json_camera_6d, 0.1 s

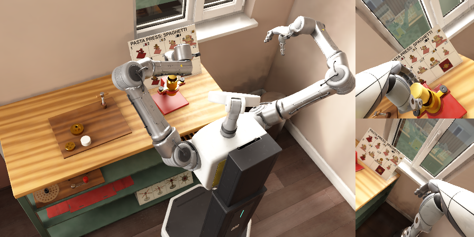R 510 -379 1884, -6 62 78, -51 -69 51, 104, tips 9 -10 133, 25 112 135, 7 113 135, -11 113 131. L -25 -255 1852, -6 62 78, 46 71 -53, 39, tips 14 -23 134, 26 -78 135, 7 -78 135, -11 -47 60. Base. Camera 1554, 6 -62 -78
{"right": {"position": [0.510, -0.379, 1.884], "rotation": [-0.857, 0.367, -0.362, -0.512, -0.691, 0.510], "gripper": 0.104, "thumb": [0.009, -0.010, 0.133], "index": [0.025, 0.112, 0.135], "middle": [0.007, 0.113, 0.135], "ring": [-0.011, 0.113, 0.131]}, "left": {"position": [-0.025, -0.255, 1.852], "rotation": [0.888, -0.324, 0.327, 0.456, 0.714, -0.532], "gripper": 0.039, "thumb": [0.014, -0.023, 0.134], "index": [0.026, -0.078, 0.135], "middle": [0.007, -0.078, 0.135], "ring": [-0.011, -0.047, 0.060]}, "base": [0.000, 0.000, 0.000]}

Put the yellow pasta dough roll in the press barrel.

{"right": {"position": [0.510, -0.379, 1.884], "rotation": [-0.857, 0.367, -0.362, -0.512, -0.691, 0.510], "gripper": 0.104, "thumb": [0.009, -0.010, 0.133], "index": [0.025, 0.112, 0.135], "middle": [0.007, 0.113, 0.135], "ring": [-0.011, 0.113, 0.131]}, "left": {"position": [-0.025, -0.253, 1.853], "rotation": [0.888, -0.323, 0.327, 0.456, 0.714, -0.532], "gripper": 0.024, "thumb": [0.015, -0.037, 0.131], "index": [0.025, -0.072, 0.134], "middle": [0.007, -0.071, 0.133], "ring": [-0.011, -0.047, 0.060]}, "base": [0.000, 0.000, 0.000]}
